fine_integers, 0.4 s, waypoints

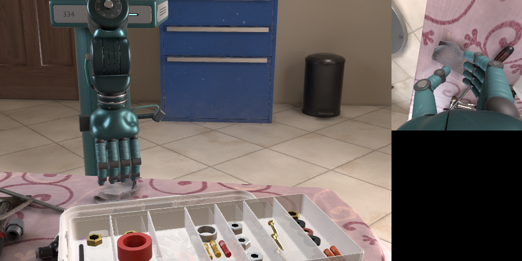R 639 180 479, -4 -2 -100, 91 41 -4, 27, tips 0 -23 144, 35 21 147, 12 22 146, -12 22 146, -35 21 147. Camera 1595 414 886, -95 -6 -31, -7 100 0
63925,17977,47864,-16994,-26163,588,2680,0,-2332,14432,3454,2138,14661,1151,2167,14624,-1152,2169,14628,-3455,2122,14682

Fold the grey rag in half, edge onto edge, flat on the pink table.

63431,17976,49359,-17115,-26344,119,2683,0,-2415,14456,3455,2142,14664,1151,2092,14630,-1152,2131,14632,-3454,2108,14683
